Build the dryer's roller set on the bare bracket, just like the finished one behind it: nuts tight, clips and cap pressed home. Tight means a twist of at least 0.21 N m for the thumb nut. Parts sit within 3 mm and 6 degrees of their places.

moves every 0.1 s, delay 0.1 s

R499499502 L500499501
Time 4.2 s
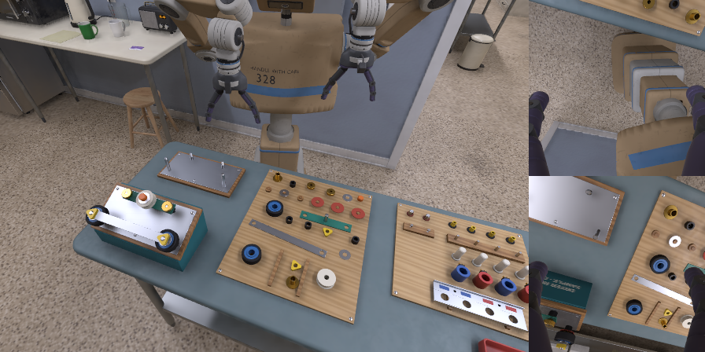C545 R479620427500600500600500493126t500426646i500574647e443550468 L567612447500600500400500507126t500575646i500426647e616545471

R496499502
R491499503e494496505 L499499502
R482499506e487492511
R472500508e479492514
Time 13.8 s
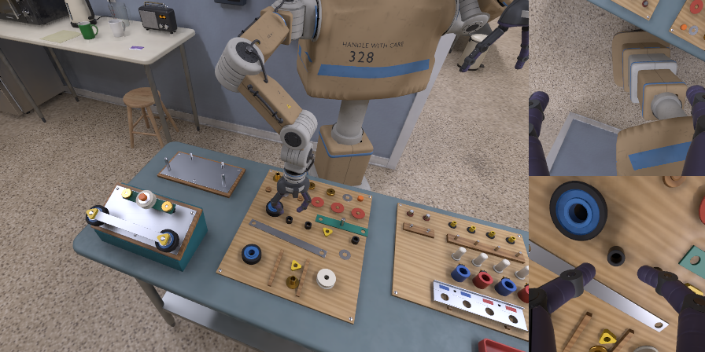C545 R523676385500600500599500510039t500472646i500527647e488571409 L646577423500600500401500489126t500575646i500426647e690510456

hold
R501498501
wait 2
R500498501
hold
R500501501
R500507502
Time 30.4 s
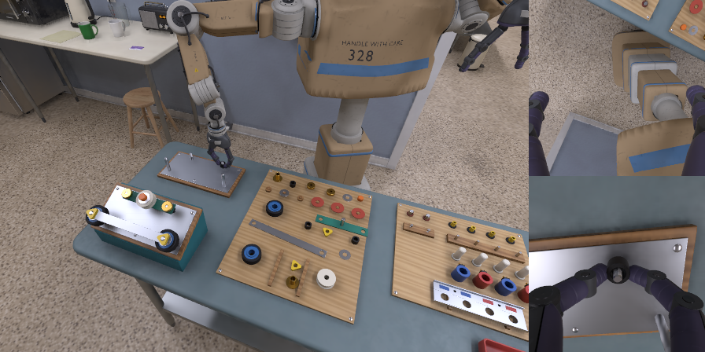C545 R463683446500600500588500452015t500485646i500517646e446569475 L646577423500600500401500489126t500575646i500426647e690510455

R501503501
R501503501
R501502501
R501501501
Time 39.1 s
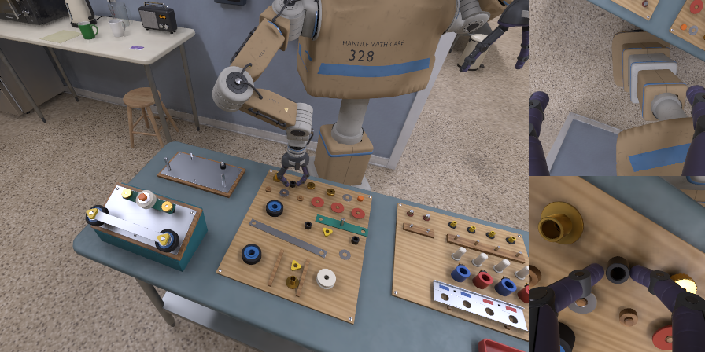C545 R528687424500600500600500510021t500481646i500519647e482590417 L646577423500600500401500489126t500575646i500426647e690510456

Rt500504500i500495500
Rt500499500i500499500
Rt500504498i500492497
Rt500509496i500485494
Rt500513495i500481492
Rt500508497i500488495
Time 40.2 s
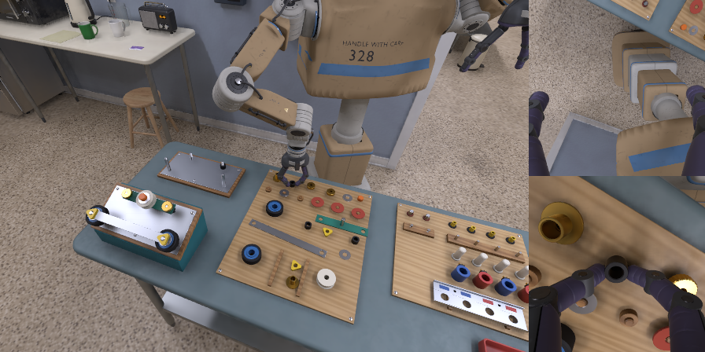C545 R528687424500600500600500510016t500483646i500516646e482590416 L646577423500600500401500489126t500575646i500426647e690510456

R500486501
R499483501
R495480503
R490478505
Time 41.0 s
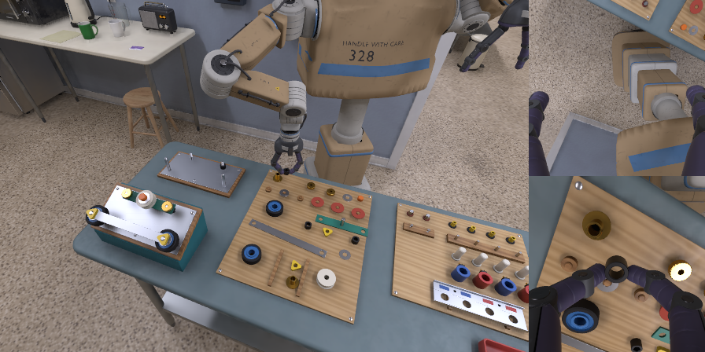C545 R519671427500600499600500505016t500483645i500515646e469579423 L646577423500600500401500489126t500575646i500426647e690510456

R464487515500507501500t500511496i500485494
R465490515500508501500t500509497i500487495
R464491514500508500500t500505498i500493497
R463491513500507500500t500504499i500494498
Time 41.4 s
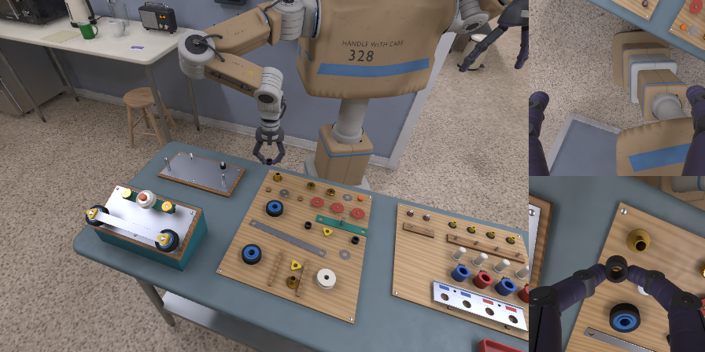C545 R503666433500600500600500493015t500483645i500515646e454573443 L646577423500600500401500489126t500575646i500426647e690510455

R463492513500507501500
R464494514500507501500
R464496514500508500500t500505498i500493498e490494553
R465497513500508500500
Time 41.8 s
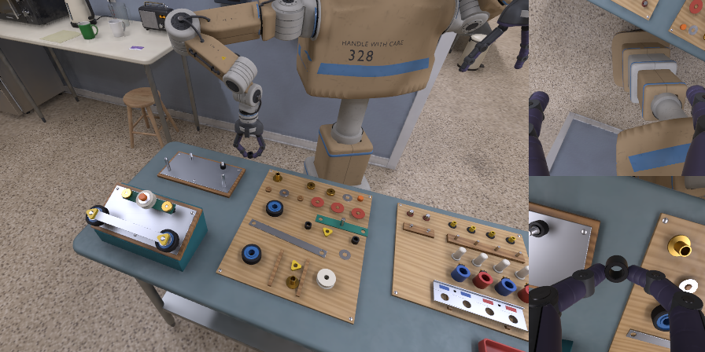C545 R484664440500600500598500481016t500483646i500516646e447569467 L646577423500600500401500489126t500575646i500426647e690510456

R464497513500507501500e499498546
R463498513500507501500 Le500497498
R464500514500507500500e504498536
R464502514500508500500t500505498i500491497 Le501498497
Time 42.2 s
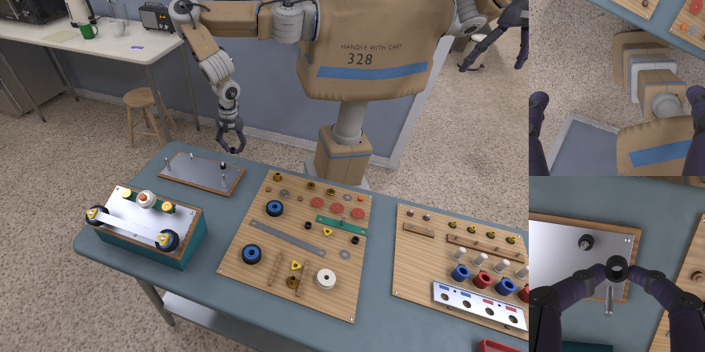C545 R468663445500600500595500470016t500483645i500516646e447566486 L646577423500600500401500489126t500575646i500426647e689510456

R464503514500508501500i500492498e505502527
R463502513500507501500i500491497 Le501497498
R464503514500507501500i500492498e504502517
R464503514500507501500i500491497
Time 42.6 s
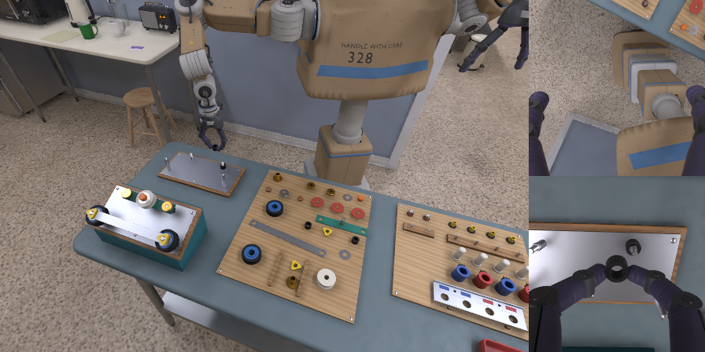C545 R454665450501600500592500461016t500483645i500516646e449566496 L646577423500600500401500489126t500575646i500426647e690510456

R465505513500507501500i500492497
R467505512500507501500t500505499
R473508511i500491497
R479512509i500493497
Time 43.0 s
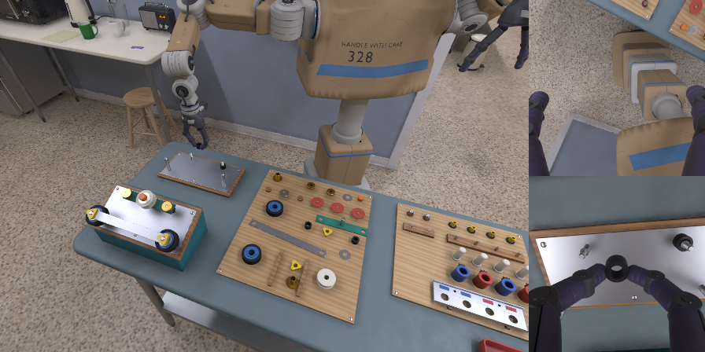C545 R438668456500600500587500451016t500483646i500515646e450566497 L646577423500600500401500489126t500575646i500426647e690510456

R485513507t500506498i500492497
R489511505t500507497i500490496e499507497
R493508504t500509497i500488496 Le500499498
R496505503t500505498i500493497e499504498
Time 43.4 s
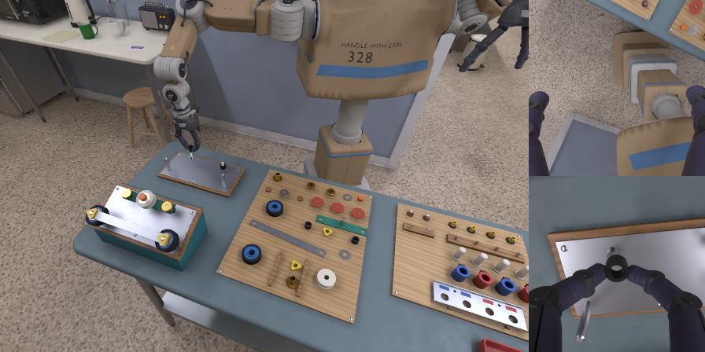C545 R432674458500600500587500452015t500484646i500515646e449568495 L646578423500600500401500489126t500575646i500426647e689511456

R499502501t500505498i500492497 Le501497497
Re500504501
Le500497498
Re500502501
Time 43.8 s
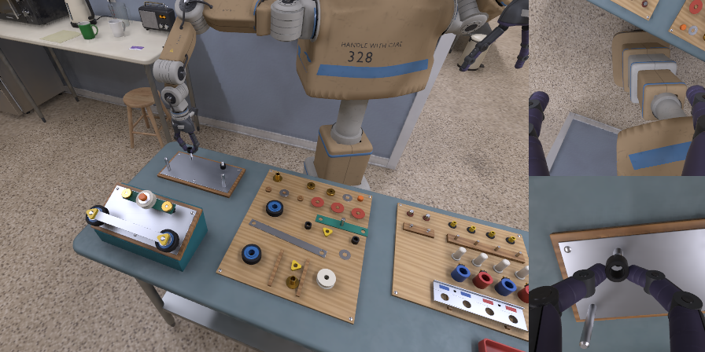C545 R431675458500600500587500451015t500484645i500516646e449568494 L646577423500600500401500489126t500575646i500426647e690510456

Le500498498
Re500502501
Le500498498
Re500502501
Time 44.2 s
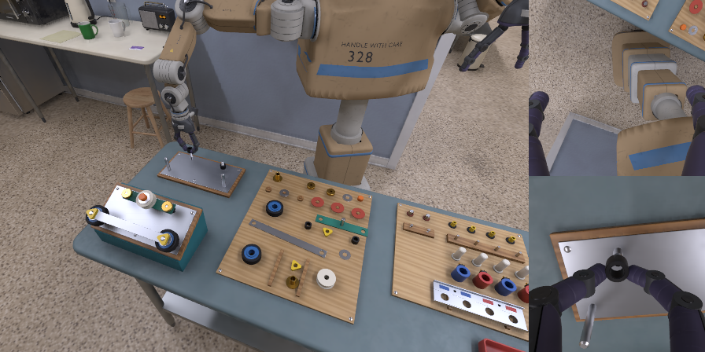C545 R431675458500600500587500451015t500484645i500516646e449568494 L646577423500600500401500489126t500575646i500426647e690510456

Le500498498
Re500502501
Le500498498
Re500502501
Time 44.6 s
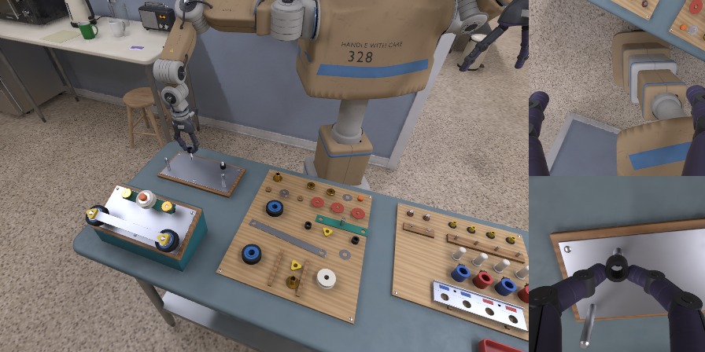C545 R431676458500600500587500451015t500484645i500516646e449568494 L646577423500600500401500489126t500575646i500426647e690511456

Le500498498
Re500502501
R501498501 Le500497498
Re500502501
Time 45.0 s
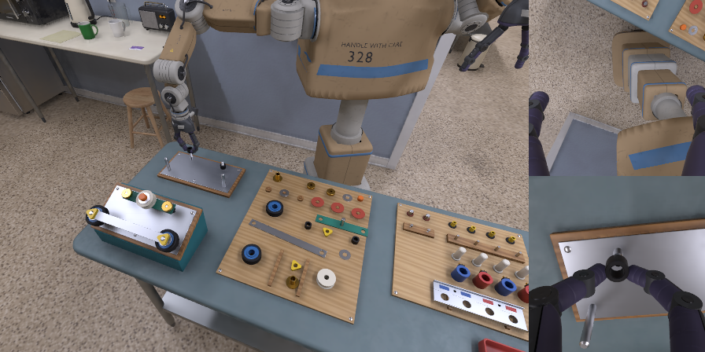C545 R431676458500600500587500451015t500484645i500516646e449568494 L646577423500600500401500489126t500575646i500426647e690511456

Le500498498
Re500503501
hold
hold
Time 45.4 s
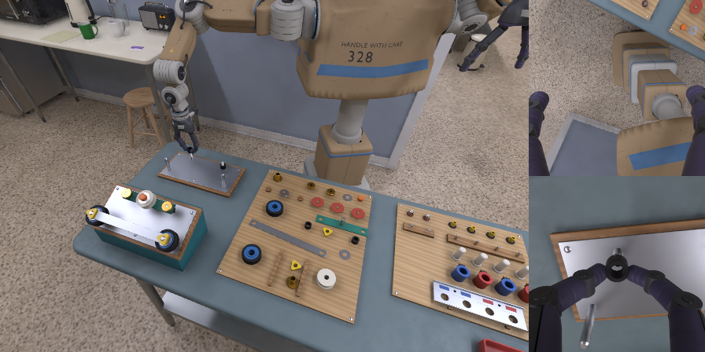C545 R431676458500600500587500451015t500484645i500516646e449569495 L646577423500600500401500489126t500575646i500426647e689511456

hold
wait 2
R502499501
hold
hold
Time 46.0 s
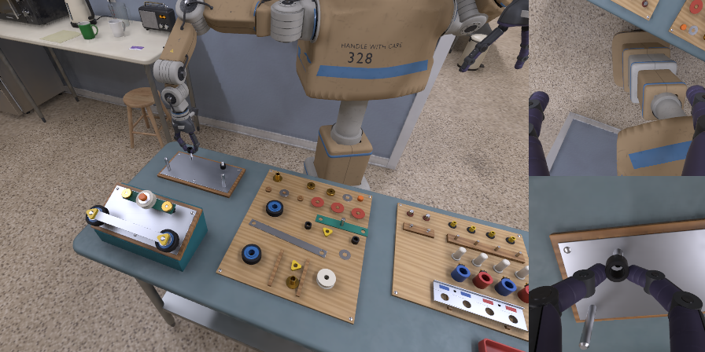C545 R431676458500600500587500451015t500484645i500516646e449569495 L646577423500600500401500489126t500575646i500426647e689511456

R501498501
hold
R501499500
R500500499
R500501498
R500502500
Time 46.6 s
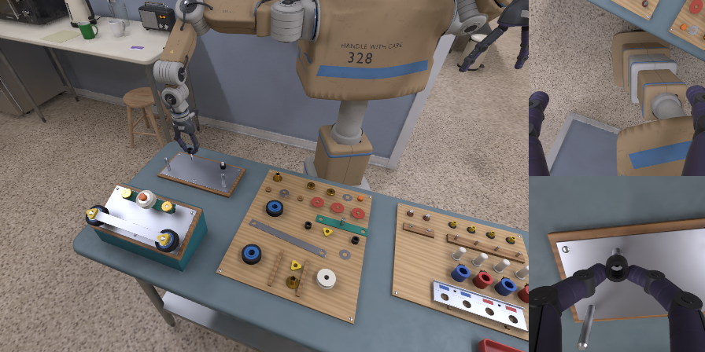C545 R431676457500600500587500452015t500484645i500516646e449569494 L646577423500600500401500489126t500575646i500426647e689511456

R501503501
R501503501
R501503501
R501503501
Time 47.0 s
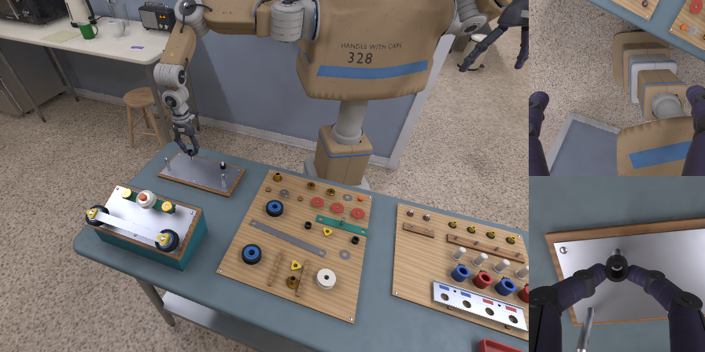C545 R431679458500600500587500451015t500484645i500516646e448570493 L646577423500600500401500489126t500575646i500426647e689511456

R501503501
R501503501
R501503501
R501503501
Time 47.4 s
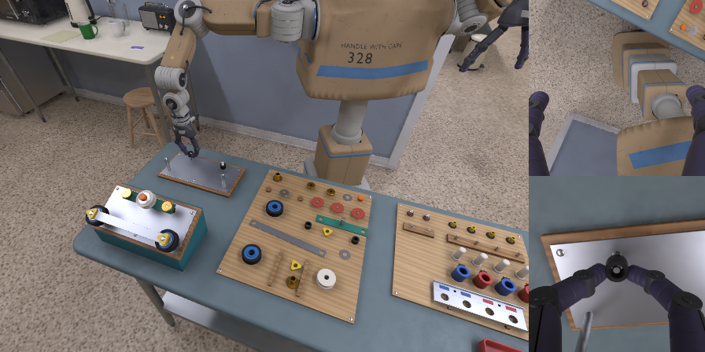C545 R431680457500600500587500451015t500484645i500516646e448571492 L646577423500600500401500489126t500575646i500426647e689511456

R501504501i500493498
R501503501
R501503501
R501503501
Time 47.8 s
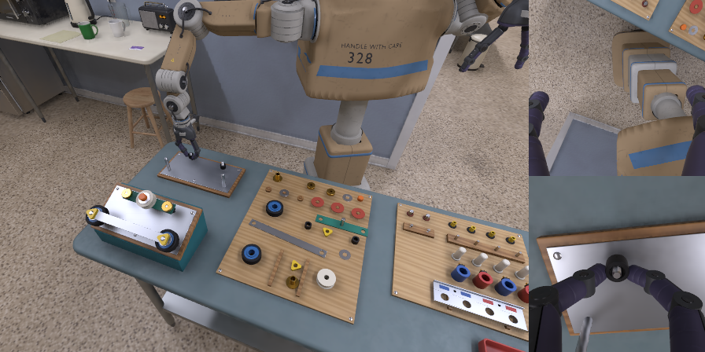C545 R431683457500600500587500452015t500484645i500516646e448572490 L646577423500600500401500489126t500575646i500426647e689511456

R501503501
R501503502
R501503501
R501504501
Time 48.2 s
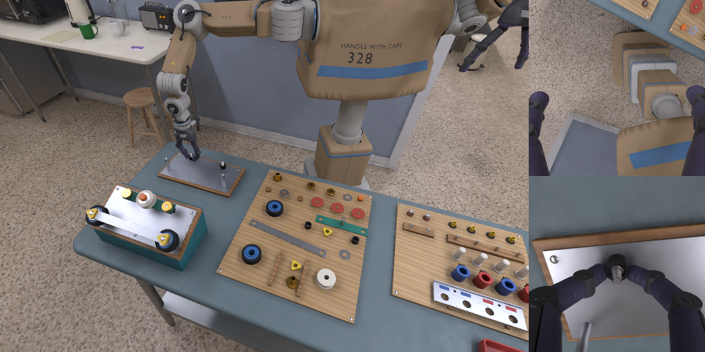C545 R431685457500600500587500452015t500484645i500515646e448572489 L646577423500600500401500489126t500575646i500426647e689511456

R501502501
R500498501t500507498i500490497
hold
hold
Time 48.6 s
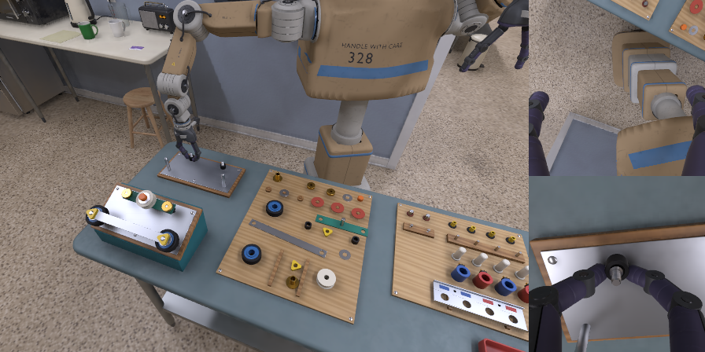C545 R431685457500600500587500452014t500484645i500515646e448572489 L645577423500600500401500489126t500575646i500426647e689511456

hold
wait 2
Rt500504498i500494498
Rt500501500i500499500
Rt500498500i500502500
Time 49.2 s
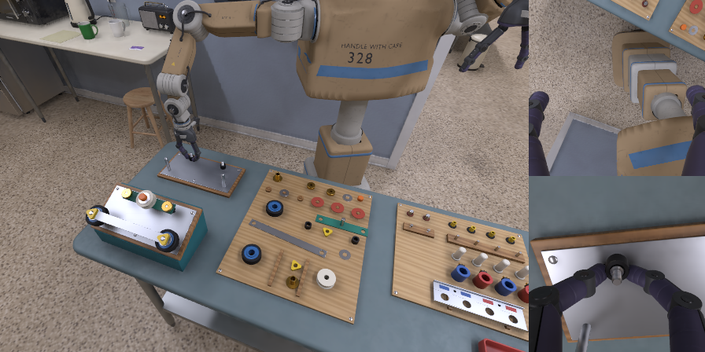C545 R431685457500600500587500451015t500483646i500515646e448572489 L646577423500600500401500489126t500575646i500426647e689511456

Rt500496500i500504500
Rt500492500i500509500
Rt500491500i500511500
Rt500494500i500512500
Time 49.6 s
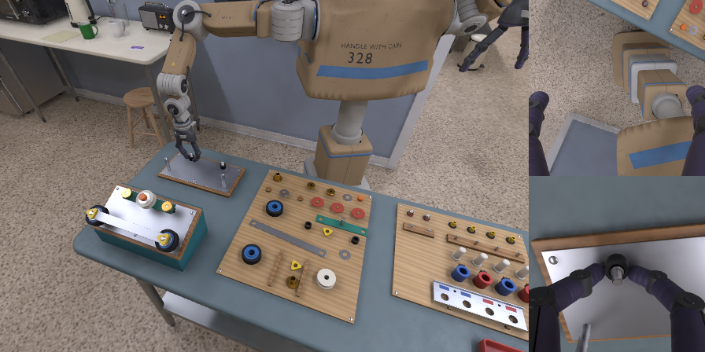C545 R431685457500600500587500451030t500476646i500522646e448572489 L646577423500600500401500489126t500575646i500426647e689511456

Rt500497500i500509500
R501496501i500506500
R501490501
R501484502i500498500
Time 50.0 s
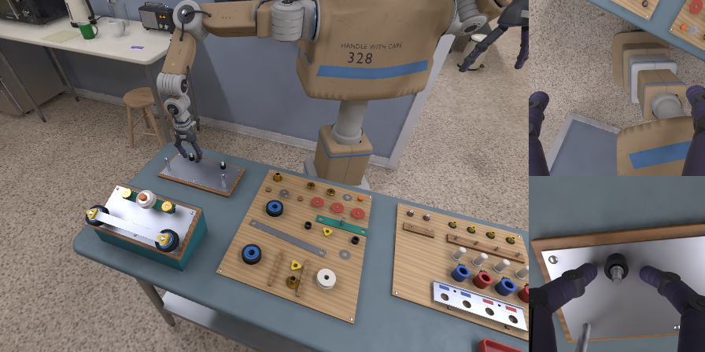C545 R431683457500600500587500451041t500473646i500531646e448572490 L646577423500600500401500489126t500575646i500426647e689511456

R501481501i500496500
R501479501
R500481501
R501486501
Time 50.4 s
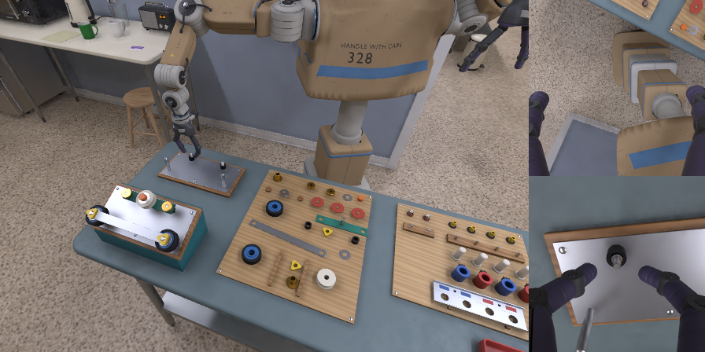C545 R431675458499600500587500451038t500473646i500527646e449568494 L646577423500600500401500489126t500575646i500426647e689511456

R501492501
hold
hold
R503496499
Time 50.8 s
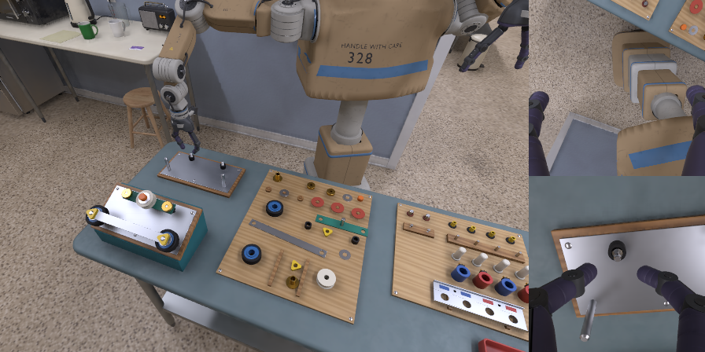C545 R431674458500600500587500451037t500473646i500527646e449568494 L646577423500600500401500489126t500575646i500426647e689511456

R505493498
R507489497
R509486496
R511483495500499500500
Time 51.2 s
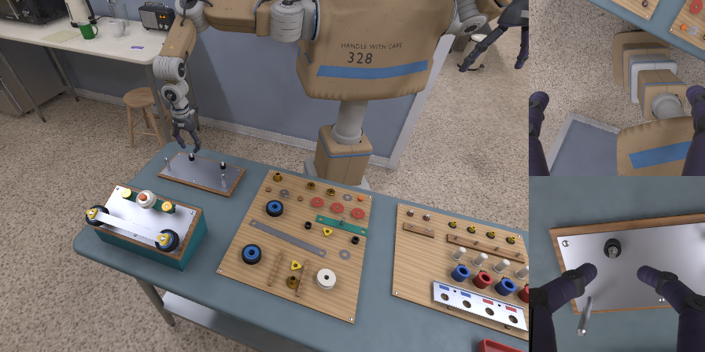C545 R433670456500600500587500452037t500473646i500527646e449566495 L646577423500600500401500489126t500575646i500426647e689511456

R514483493500498500500
R520486488500497500500
R526490483500495499500e498503493
R530494479500494499500 Le499500499
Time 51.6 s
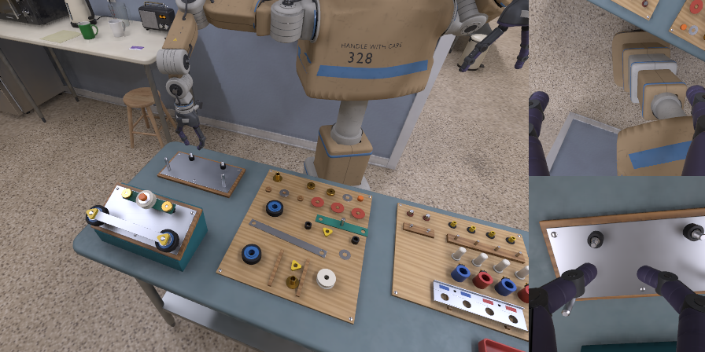C545 R440664451499600500589501455037t500473646i500527646e449565495 L646577423500600500401500489126t500575646i500426647e689511457

R533497477500494500500e495505480
R534498476500495500500
R534499477500495500500
R535498477500494499500
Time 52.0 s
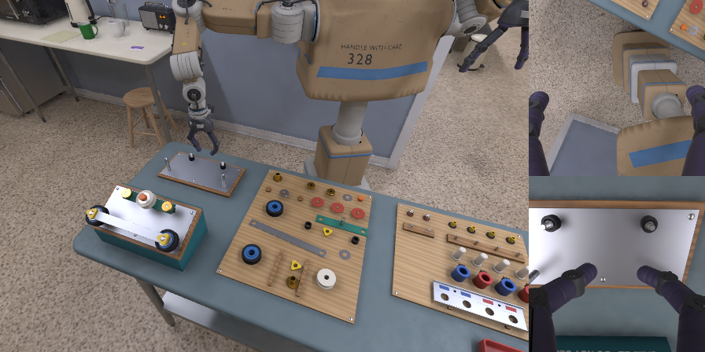C545 R454664440499600500593501463037t500473646i500527646e447567484 L646577423500600500401500489126t500575646i500426647e689511457

R535499476500494499500
R536499476500494500500
R535499476500494500500
R536499476499494499500
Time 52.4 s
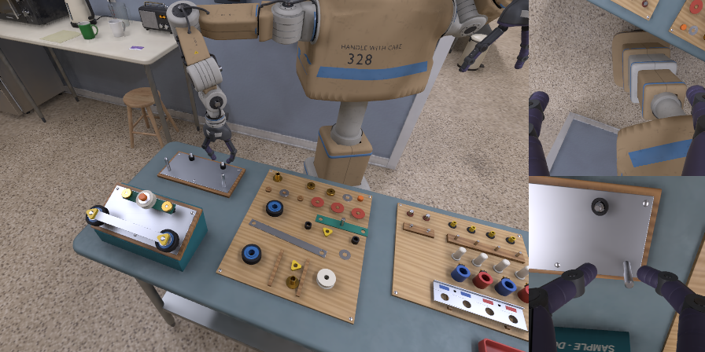C545 R469664429499600500596501471037t500473646i500527646e447570467 L646577423500600500401500489126t500575646i500426647e689511457

R536499478499494499500e508503459
R536499477500494500500
R536499476500494500500
R535500477500494500500e518503457
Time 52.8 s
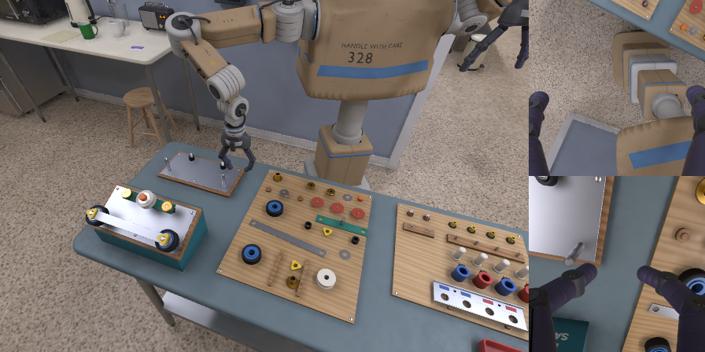C545 R487664417499600500598501482037t500473646i500527646e451572448 L646577423500600500401500489126t500575646i500426647e690510456

R535499477500494500500
R534499477499494500500
R533499477499495499500
R534500477500494499500e527500465
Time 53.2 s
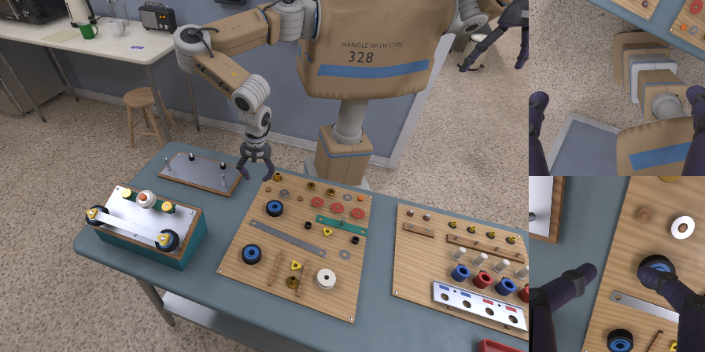C545 R500665407500600500599500489037t500473646i500527646e461574431 L646577423500600500401500489126t500575646i500426647e690510456

R534500477500494500500e531495465
R535500476499494500500
R535502476499494500500
R533506478500494500500
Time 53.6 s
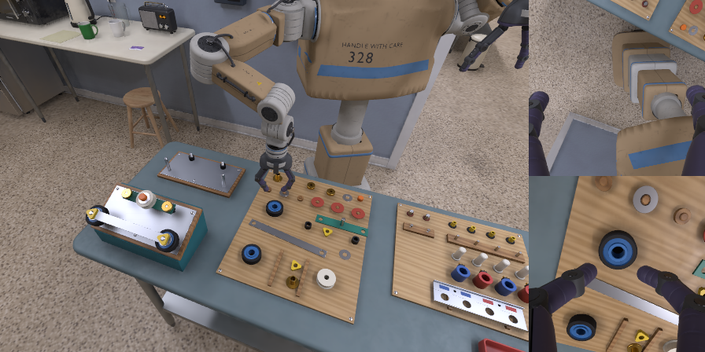C545 R516666395500600500600500499037t500473646i500527646e475573417 L646577423500600500401500489126t500575646i500426647e690510456

R533507478500494500500
R530511481499495500500
R525515484499495500500
R521516487499496500500
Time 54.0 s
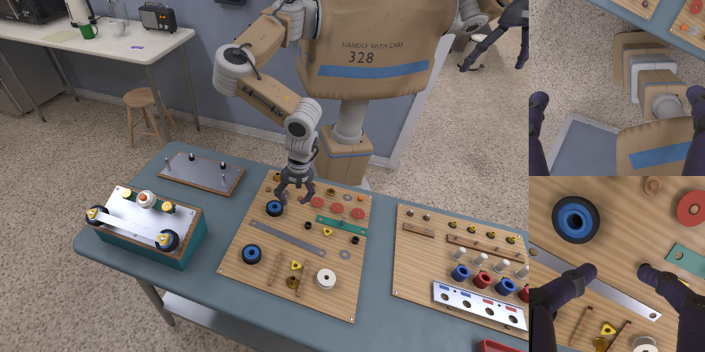C545 R529672385500600501600500508037t500473646i500527646e489577409 L646577423500600500401500489126t500575646i500426647e690510456

R518514490499498500500
R514512491
R510510494499499500500
R508507496
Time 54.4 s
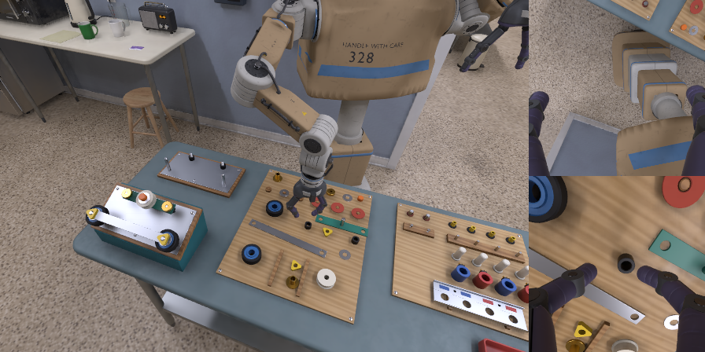C545 R535677381499600501600500510037t500473646i500527646e498581406 L646577423500600500401500489126t500575646i500426647e690510456

R505504497
R502501499
hold
R500498501
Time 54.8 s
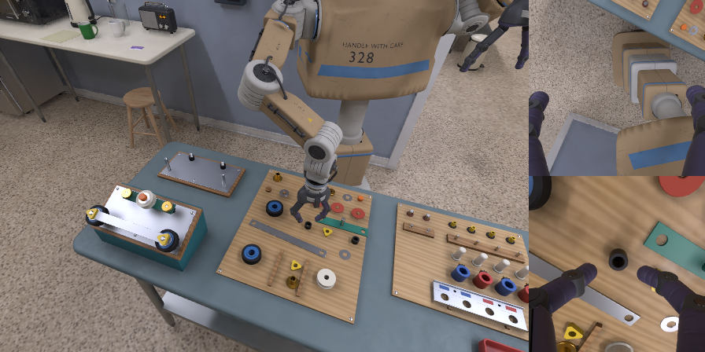C545 R537679380500600500599501511037t500473646i500527646e500582406 L646577423500600500401500489126t500575646i500426647e690510456

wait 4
R499499501
hold
hold
R500498502
hold
R500500501
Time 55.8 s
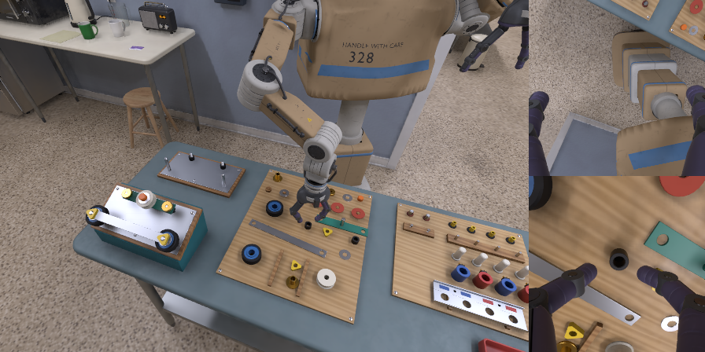C545 R537679380500600500599500510037t500473646i500527646e499582406 L646577423500600500401500489126t500575646i500426647e690510456

R501503501
R502506502
R502508501
R501509501
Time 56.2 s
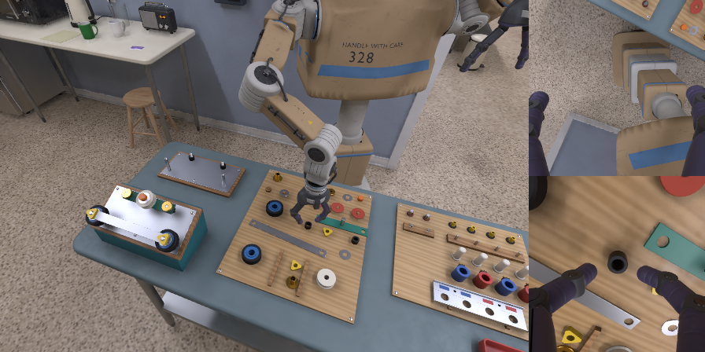C545 R537683379500600500599500510037t500473646i500527646e501584406 L646577423500600500401500489126t500575646i500426647e690510456

R499509501
R499508501
R500507501
R500504502
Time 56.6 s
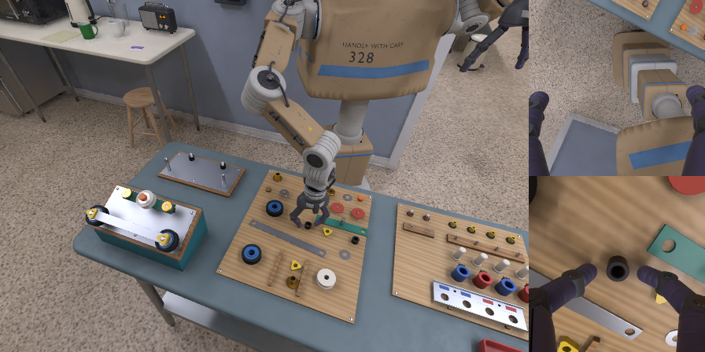C545 R537686379500600500599500510037t500473646i500527646e502586406 L646577423500600500401500489126t500575646i500426647e690510456

hold
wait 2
Rt500504500i500496500
hold
Rt500504500
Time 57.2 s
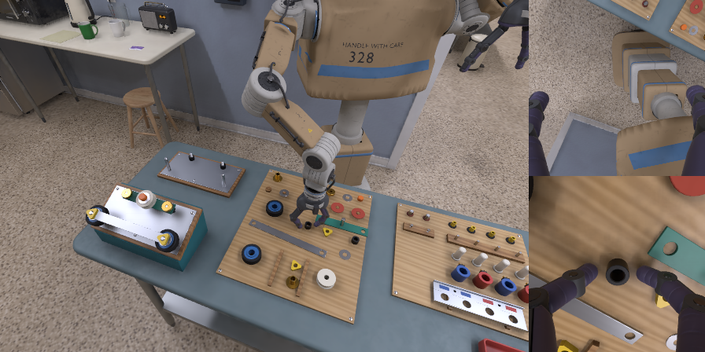C545 R537687379500600500599500510031t500476646i500524646e502587406 L646577423500600500401500489126t500575646i500426647e690510456

Rt500504500i500496500
Rt500504500
Rt500504500i500496500
Rt500504500i500496500
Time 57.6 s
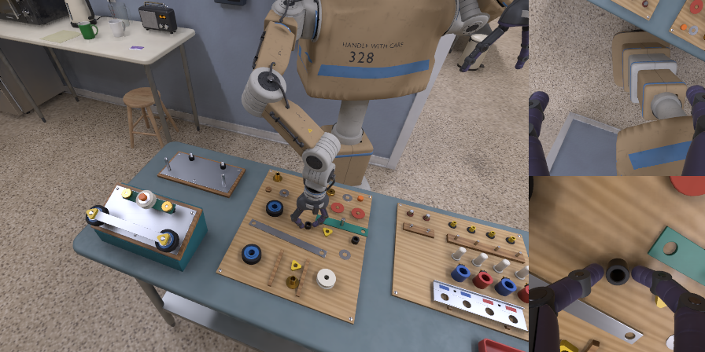C545 R537687379500600500599500510022t500481646i500520646e502587406 L646577423500600500401500489126t500575646i500426647e690510456

Rt500504500
Rt500504500i500496500
Rt500501500i500499500
Rt500504498i500492497
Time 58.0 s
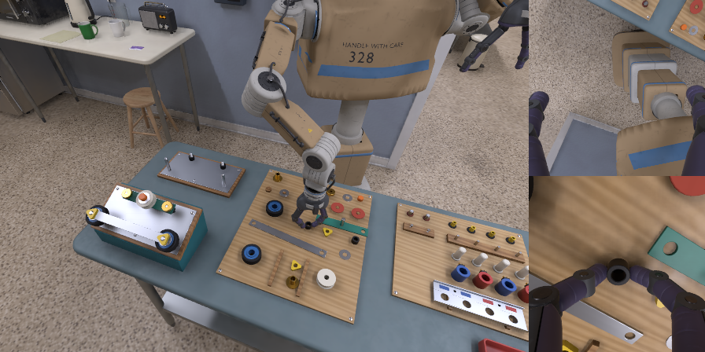C545 R537687379500600500599500510019t500483646i500519646e502587406 L646577423500600500401500489126t500575646i500426647e690510456

Rt500509496i500485494
Rt500512495i500482493
hold
Rt500512495
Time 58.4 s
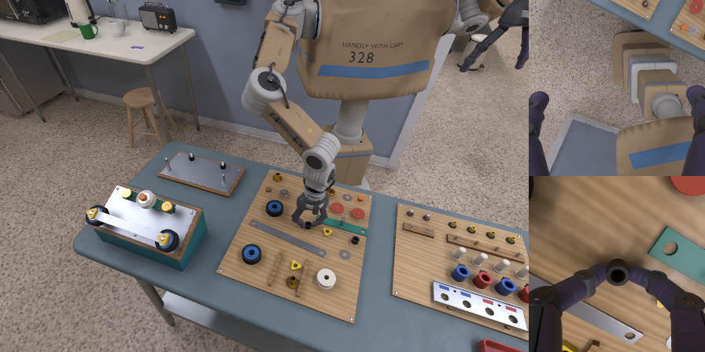C545 R537687379500600500599500510016t500484645i500517645e502587406 L646577423500600500401500489126t500575646i500426647e690510456

hold
hold
R500495502i500483494
R500491502
